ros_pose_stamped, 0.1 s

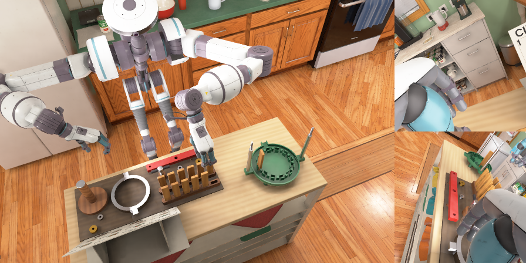R 490 -336 204, 0 0 -100, 35 94 0, 60, tips 21 18 153, 30 98 155, 6 98 154. L 771 74 272, 4 -2 -100, -98 -18 -3, 26, tips 21 -34 153, 30 -81 154, 5 -81 154. Base. Camera 1389 -124 1252, -60 18 -78, 36 93 -6
right_pose: {position: {x: 0.4898, y: -0.3359, z: 0.2045}, orientation: {x: 0.180, y: 0.984, z: -0.001, w: 0.000}}
right_gripper: {position: 0.0599}
right_thumb: {thumb_x: 0.0213, thumb_y: 0.0179, thumb_z: 0.1531}
right_index: {index_x: 0.0297, index_y: 0.0981, index_z: 0.1547}
right_middle: {middle_x: 0.0059, middle_y: 0.0984, middle_z: 0.1542}
left_pose: {position: {x: 0.7711, y: 0.0740, z: 0.2725}, orientation: {x: -0.768, y: 0.640, z: -0.023, w: 0.003}}
left_gripper: {position: 0.0264}
left_thumb: {thumb_x: 0.0214, thumb_y: -0.0344, thumb_z: 0.1530}
left_index: {index_x: 0.0302, index_y: -0.0815, index_z: 0.1543}
left_middle: {middle_x: 0.0054, middle_y: -0.0809, middle_z: 0.1541}
base: {forward: 0.0000, left: 0.0000, turn_left: 0.000}

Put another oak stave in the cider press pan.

right_pose: {position: {x: 0.4899, y: -0.3365, z: 0.2042}, orientation: {x: 0.180, y: 0.984, z: -0.001, w: 0.000}}
right_thumb: {thumb_x: 0.0215, thumb_y: 0.0178, thumb_z: 0.1531}
right_index: {index_x: 0.0297, index_y: 0.0977, index_z: 0.1547}
right_middle: {middle_x: 0.0059, middle_y: 0.0986, middle_z: 0.1543}
left_pose: {position: {x: 0.7696, y: 0.0763, z: 0.2075}, orientation: {x: -0.722, y: 0.692, z: -0.006, w: 0.001}}
left_thumb: {thumb_x: 0.0212, thumb_y: -0.0344, thumb_z: 0.1530}
left_middle: {middle_x: 0.0055, middle_y: -0.0807, middle_z: 0.1541}
base: {forward: 0.0002, left: -0.0001, turn_left: 0.000}
